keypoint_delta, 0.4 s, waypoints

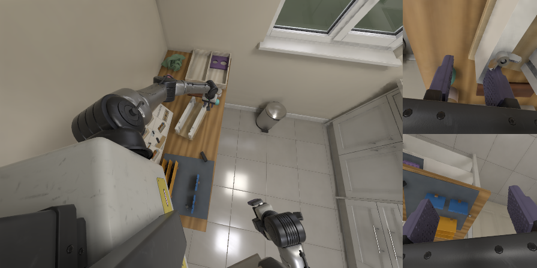R 229 616 -111, 0 100 0, 34 0 -94, 94. L 57 851 569, -1 100 0, -95 -1 31, 43. Base. Head 70 69. Camera 1806, 0 93 36, 100 0 0

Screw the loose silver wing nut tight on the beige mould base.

R501500500 L493500454505500490501499511 B500500500
